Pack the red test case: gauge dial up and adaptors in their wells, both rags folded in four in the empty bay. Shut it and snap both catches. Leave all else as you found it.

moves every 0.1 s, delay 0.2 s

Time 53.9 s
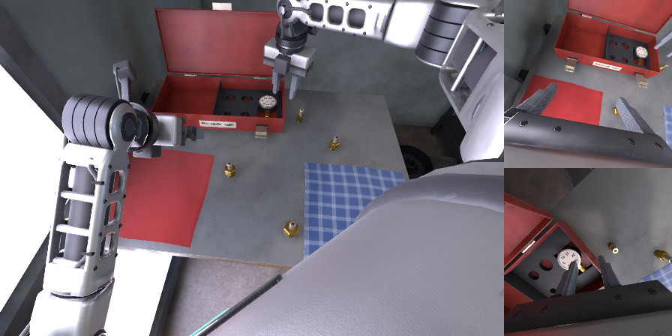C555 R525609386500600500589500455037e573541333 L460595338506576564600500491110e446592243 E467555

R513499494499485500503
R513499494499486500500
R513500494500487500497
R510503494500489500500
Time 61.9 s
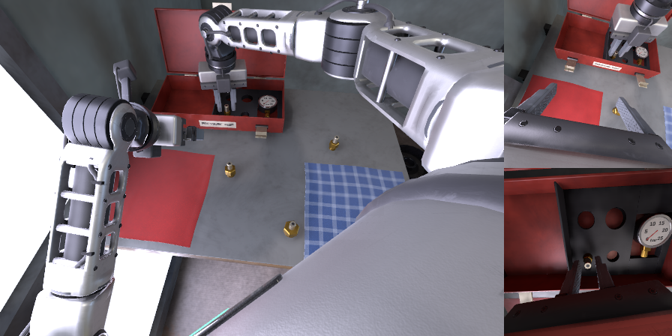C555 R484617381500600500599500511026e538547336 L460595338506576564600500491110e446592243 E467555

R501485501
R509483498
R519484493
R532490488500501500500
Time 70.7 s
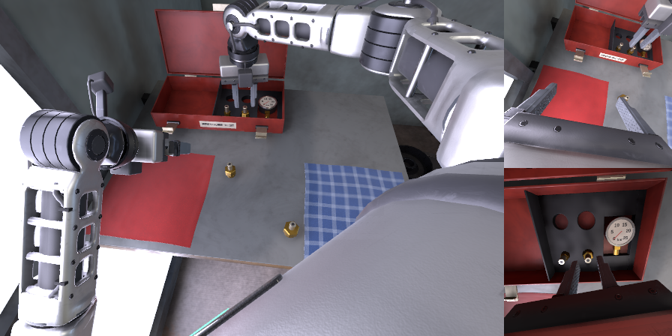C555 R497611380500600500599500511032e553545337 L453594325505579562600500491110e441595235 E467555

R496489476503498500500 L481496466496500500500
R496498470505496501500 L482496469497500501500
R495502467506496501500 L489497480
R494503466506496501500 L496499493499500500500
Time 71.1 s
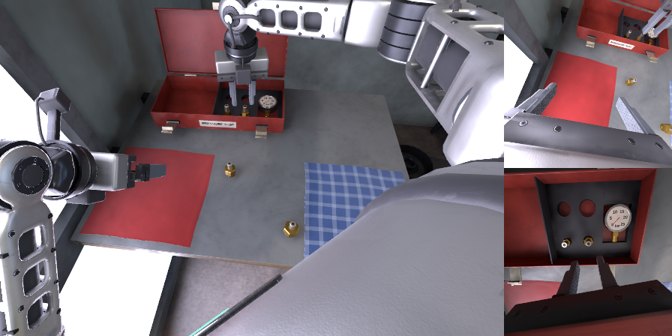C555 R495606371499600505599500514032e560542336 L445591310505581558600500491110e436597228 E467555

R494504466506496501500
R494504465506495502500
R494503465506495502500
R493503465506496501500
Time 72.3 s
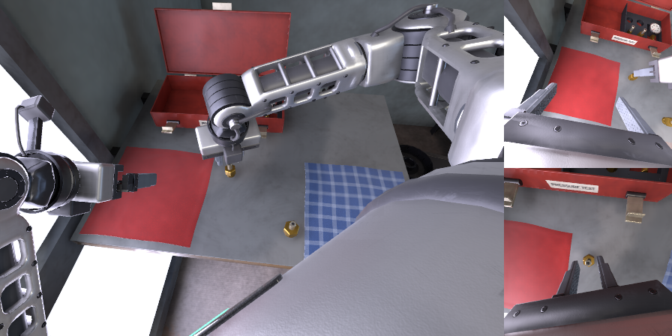C555 R488613334492596525596500528032e562548334 L444591309505582557600500491110e436598227 E467555

R501505500
R500511500
R500514500
R500513500
R500507500
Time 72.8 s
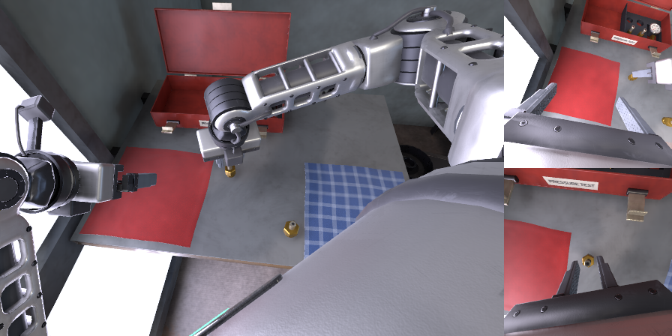C555 R488617334493596525596500528032e562550334 L444591309505582557600500491110e436598227 E467555

hold
hold
R500500500500500499494
hold
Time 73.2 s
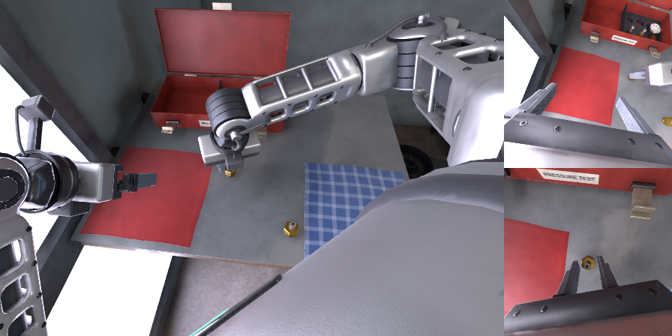C555 R488619334492596525596500528032e562550334 L444591309505582557600500491110e436598227 E467555

R500500500500500500494
hold
R500500500500500500494
hold
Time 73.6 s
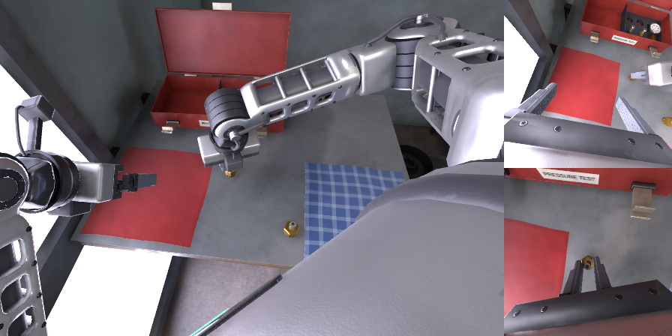C555 R488619334493597525596500528020e561550334 L444591309505582557600500491110e436598227 E467555

R500500500500500500495
hold
R501500500500500500496
hold
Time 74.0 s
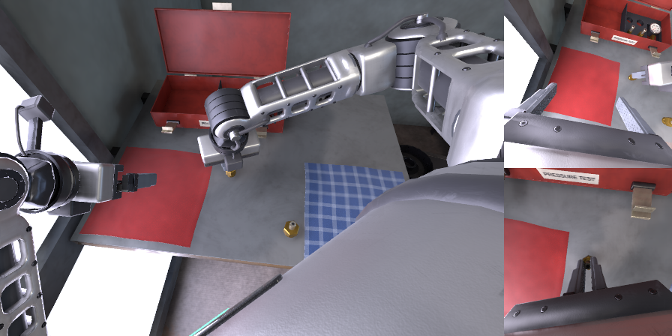C555 R488619334493597525596500528011e561550334 L444591309505582557600500491110e436598227 E467555

hold
hold
R499488501
R499475504499501501500
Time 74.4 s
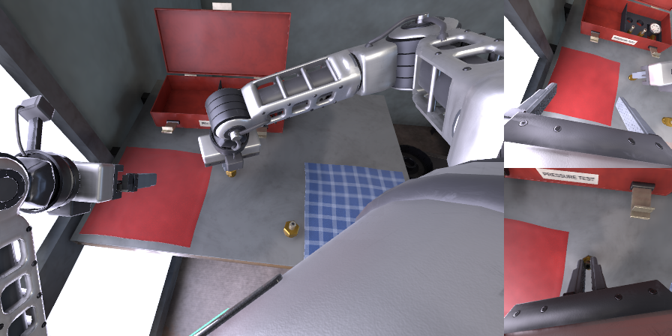C555 R489619334493597525596500528011e562550334 L444591309505582557600500491110e436598227 E467555

R499469515
R500470526500500500500
R499472530
R499476531
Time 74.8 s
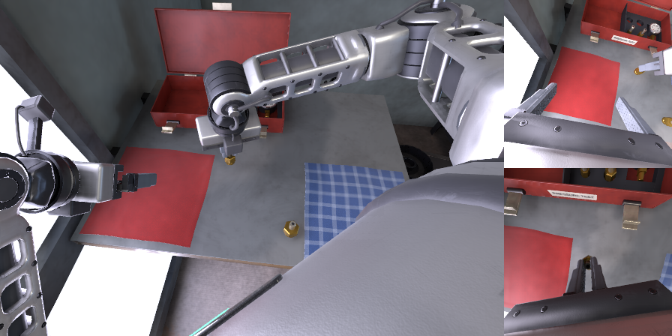C555 R488609339492597524596501527011e563546335 L444591309505582557600500491110e436598227 E467555

R499485535
R499494539
R499499542
R499499543
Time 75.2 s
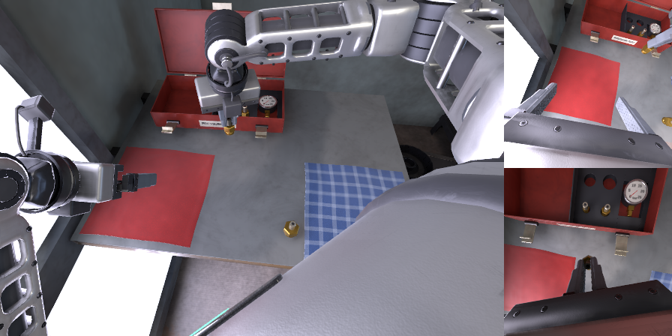C555 R488600354493597524596500527011e564541336 L444591309505582557600500491110e436598227 E467555

R498499542
R497500541
R498500540
R498499540
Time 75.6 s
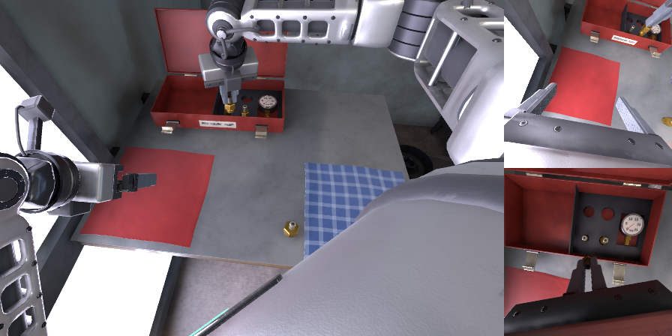C555 R487601375493597524596501528011e559540337 L444591308505582557600500491110e436598227 E467555

R498498541
R498500539
R498504529
R498508518
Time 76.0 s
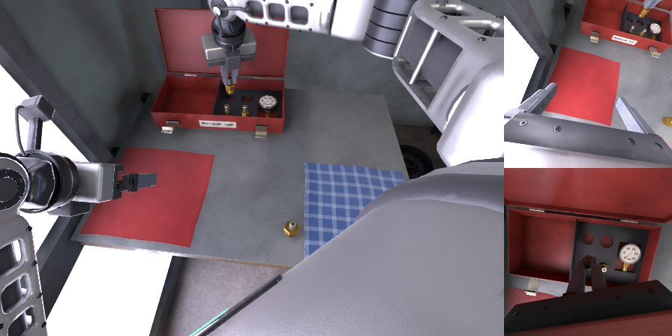C555 R487600391493597524596501527011e552540338 L444591308505582557600500491110e436598227 E467555

R499510512
R499511511
R500512507
R500514502
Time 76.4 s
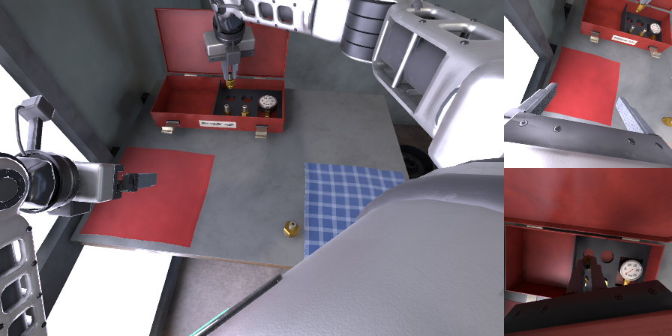C555 R486604399492597525596501527011e544542338 L444591308505582557600500491110e436598227 E467555

R500515500
R499514500
R499509500
hold
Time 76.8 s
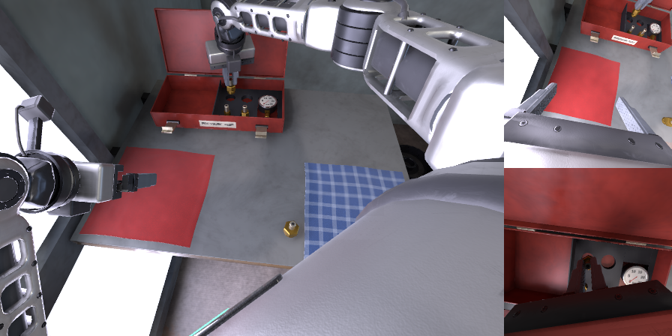C555 R486610400492597525596501528011e541544337 L444591308505582557600500491110e436598227 E467555

hold
hold
R498500499
R497501498
R497503498500500499500
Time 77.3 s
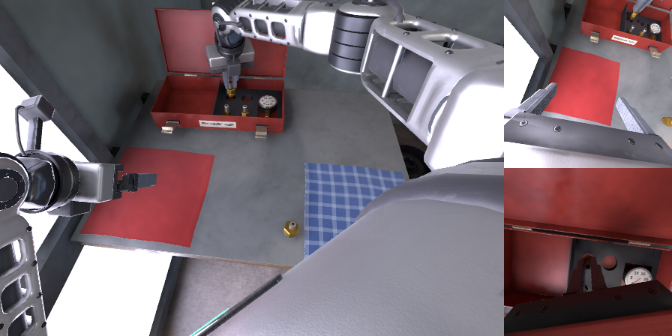C555 R486612400493597525596500528011e540545337 L444591309505582557600500491110e436598227 E467555

R499505499
R500506500
R500505500
R500505500
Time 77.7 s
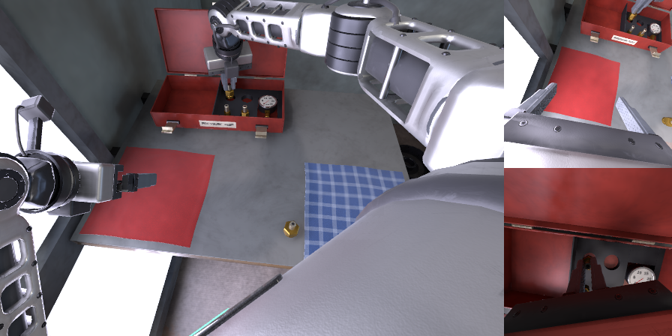C555 R485613399493597525596500527011e539546336 L444591308505582557600500491110e436598227 E467555

R500506500
hold
hold
hold
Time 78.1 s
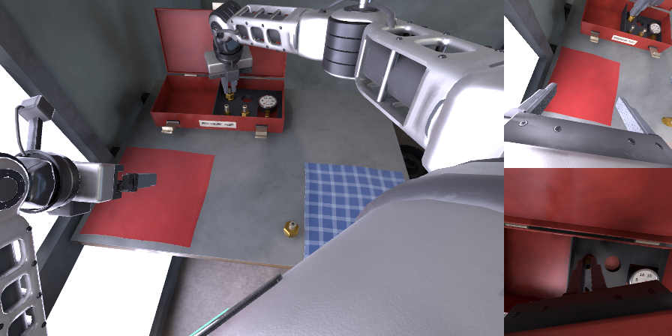C555 R485616400493597525596500527011e538547336 L444591308505582557600500491110e436598227 E467555

R500500500501500500517
hold
hold
hold
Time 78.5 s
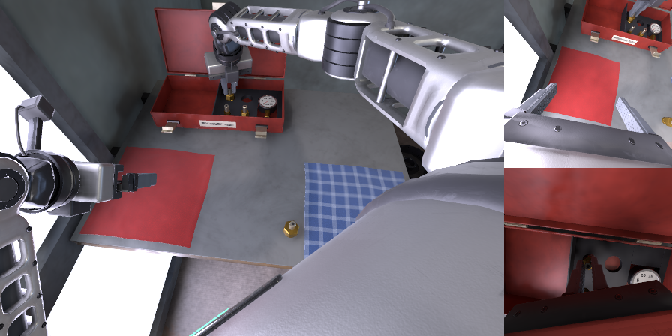C555 R485616400493597525596499527028e538547336 L444591309505582557600500491110e436598227 E467555

hold
hold
R500493500
R500486500
R500483500499500500500
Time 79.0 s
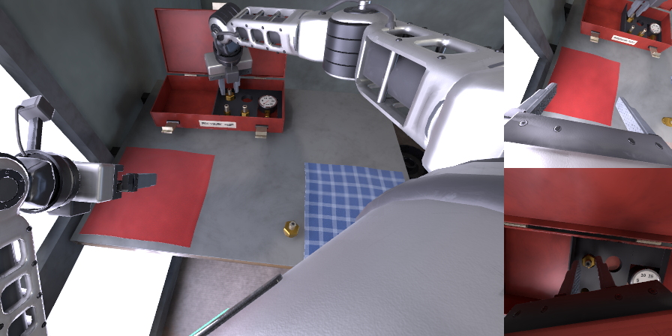C555 R485616399493597525596499528028e539547336 L444591309505582557600500491110e436598227 E467555

R500485498
R503486487
R507488475
R510489469 L501500500
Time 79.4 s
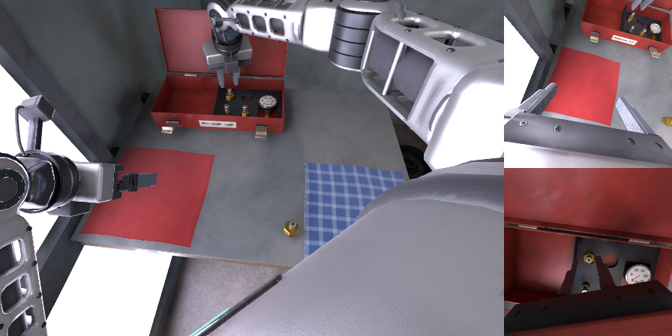C555 R485608397493597525596500528028e543544337 L444591308505582557600500491110e436598227 E467555

R510489468500501501500
R511494468499508501500
R512500468498514500500
R511502469498517500500
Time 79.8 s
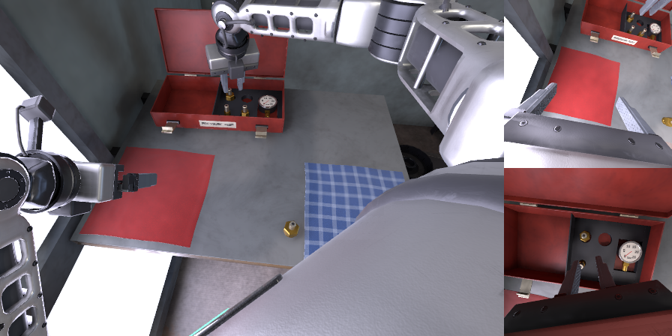C555 R489604385493596525597500525028e555542337 L444591309505582557600500491110e436598227 E467555

R510502469498518500500
R510501469498518500500
R510500469499517500500
R511500469499517500500
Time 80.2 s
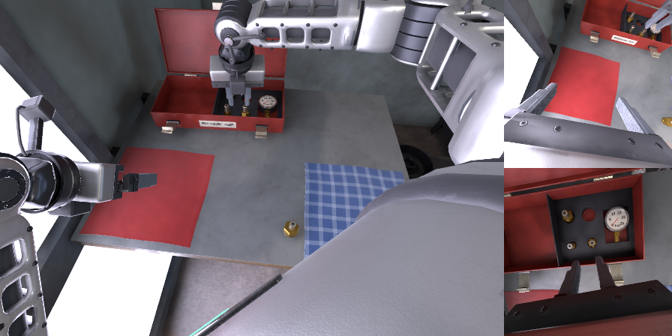C555 R494605371499597524600501500028e562542336 L444591309505582557600500491110e436598227 E467555

R512500469498518500500
R511501470498518500500
R511501471498517500500
R511501470498517500500
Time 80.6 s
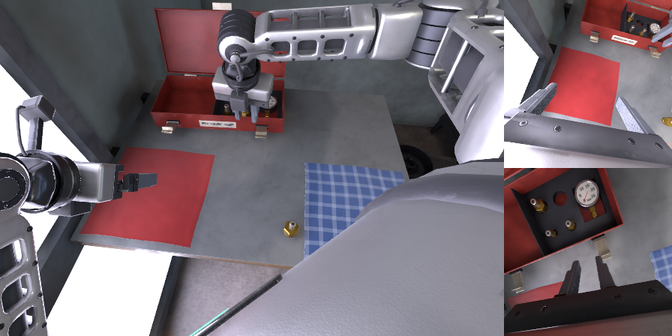C555 R500604356506597522595501469028e568543334 L444591309505582557600500491110e436598227 E467555

R512502469499518500500
R511502469499518500500e506500498
R511501468498517500500
R511501469498517500500
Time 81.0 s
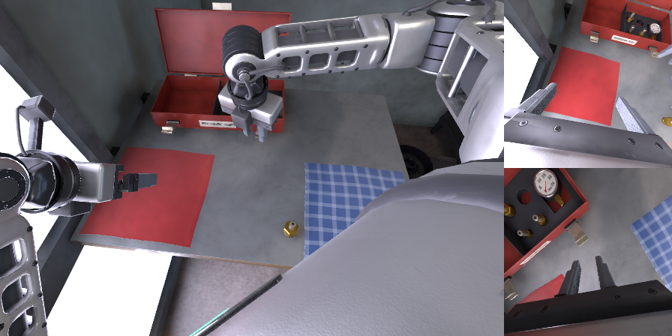C555 R504605344510598518585501448028e570544333 L444591309505582557600500491110e436598227 E467555

R511502470499518500500
R511503471499518500500
R511505471499518500500
R512507470500518500500
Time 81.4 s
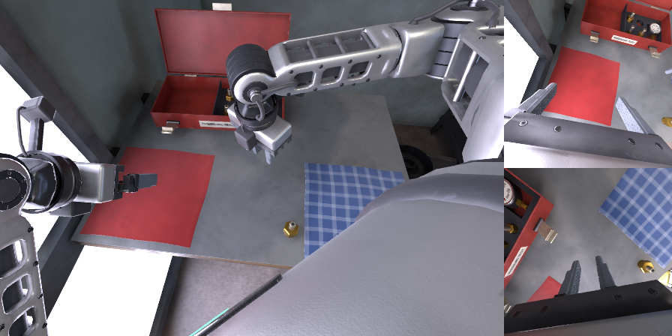C555 R509606330514598513568500427028e572545332 L444591309505582557600500491110e436598227 E467555

R512508469500518500500
R512507469500518500500
R512506470500518500500
R511506470499518500500
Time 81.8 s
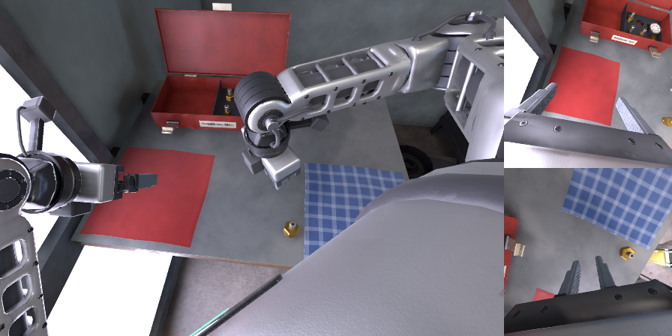C555 R514609317517598509546500411028e574548331 L444591309505582557600500491110e436598227 E467555

R511506470499518500500
R511506470500518500500
R510506472500517499500
R506504483500510499500
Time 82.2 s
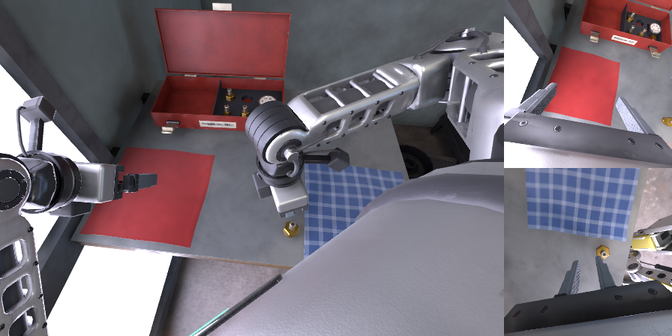C555 R519612303518598504520500402028e576553328 L444591309505582557600500491110e436598227 E467555

R502502495500503500500
hold
hold
R500505500
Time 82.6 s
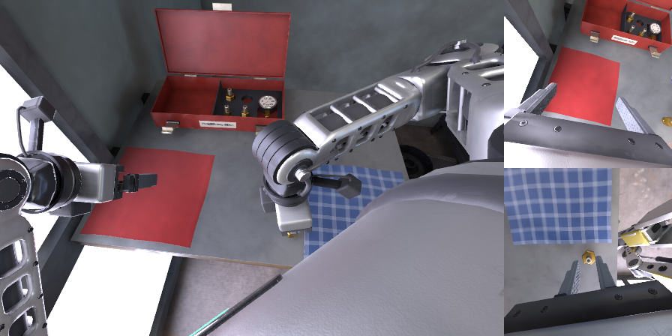C555 R521613297519598501507500400028e576556327 L444591309505582557600500491110e436598227 E467555

R500509500
R500511500e500501500
R501511500e500501500
R501510499
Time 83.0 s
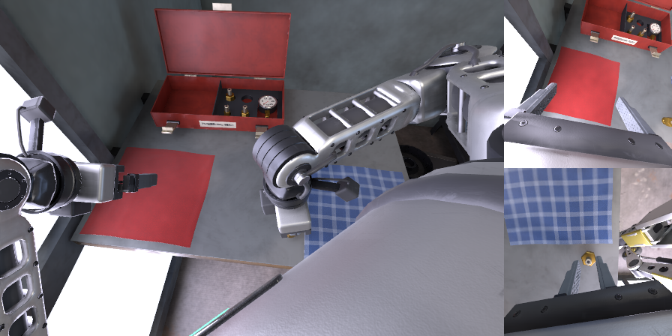C555 R521616297519598501507500400028e576556327 L444591309505582557600500491110e436598227 E467555

R501509499
R500506499
hold
R500500500
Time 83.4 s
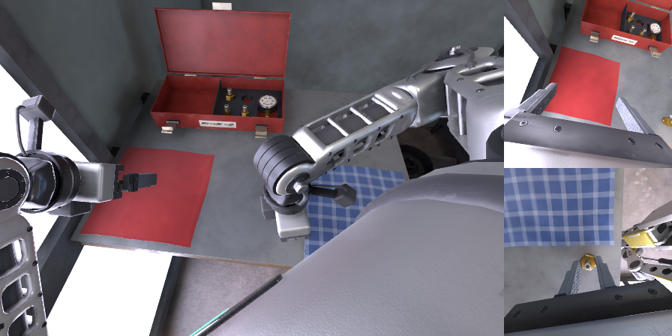C555 R522620297519598501507500400028e576557326 L444591309505582557600500491110e436598227 E467555

hold
R500500500499501500493
hold
R500500500500500500493
hold
R500500500500500500495
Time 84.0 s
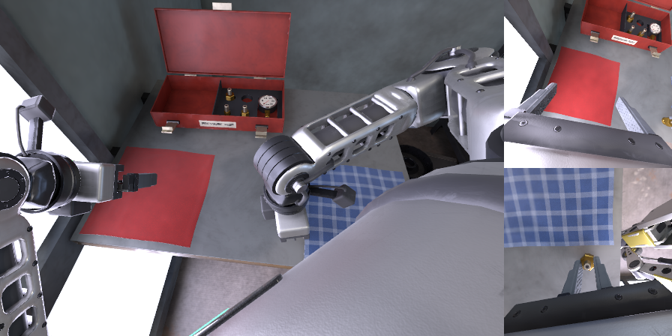C555 R522620297519598500506499400021e576557326 L444591309505582557600500491110e436598227 E467555

hold
R500501500500500500496
hold
R500501500500500500496
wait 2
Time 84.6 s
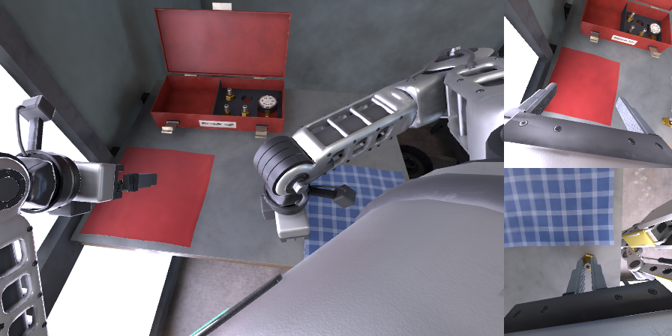C555 R522620297519598501507499400011e576557326 L444591309505582557600500491110e436598227 E467555

R499491504500493500500
R498483509500486500500
R496484518501483500500
R494488526500483500500
R493490530500483500500
